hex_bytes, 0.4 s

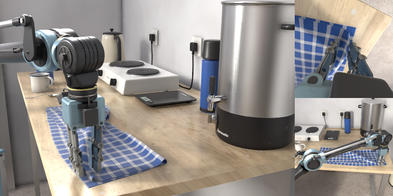R -141 361 745, 0 100 0, -86 0 -51, 30. Camera 1273, 0 26 96, 100 0 0

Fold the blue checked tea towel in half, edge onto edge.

78674C63A8468B77B1704
